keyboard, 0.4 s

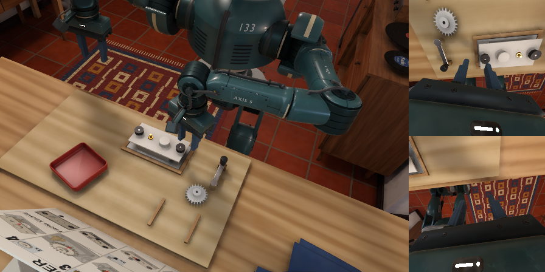R -261 566 746, 0 100 0, -96 0 29, 50. L 25 629 500, 0 100 0, -75 0 66, 36. Base. Camera 737, 8 77 63, 99 -11 0

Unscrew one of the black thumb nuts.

L> a7 f4 w7 e16
